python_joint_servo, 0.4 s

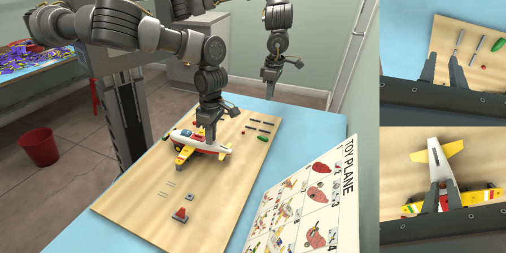R joints 98 -9 -116 77 -65 14 -26, 523 33 884, 1 0 -100, 39 -92 0, 16. L joints 110 46 -126 106 -66 7 -10, 501 365 919, 0 0 -100, 39 -92 0, 24. Torso joints 730. Camera 986 -390 1364, -67 49 -56, 62 79 -4
right.servo_j([1.718, -0.160, -2.033, 1.337, -1.127, 0.244, -0.448])
right.gripper.move(0.016)
left.servo_j([1.913, 0.800, -2.193, 1.843, -1.154, 0.129, -0.177])
left.gripper.move(0.024)
torso.move(0.730)

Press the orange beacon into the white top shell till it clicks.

right.servo_j([1.745, -0.152, -2.013, 1.360, -1.144, 0.256, -0.436])
right.gripper.move(0.027)
left.servo_j([1.915, 0.801, -2.192, 1.845, -1.154, 0.129, -0.176])
